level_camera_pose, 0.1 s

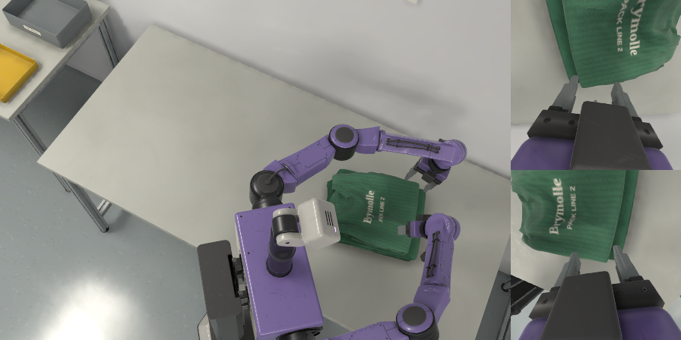R 518 1600 593, -13 94 31, 99 13 2, 63. L 564 1600 771, -22 97 -1, -84 -19 51, 64. Base. Camera 2582, 0 89 45, 100 -1 0
R630900398487594531599513502063 L641900443478597499416481551064 B500500500

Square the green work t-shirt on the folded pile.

R632904399483594530597521490063 L642904440475597503412476540064
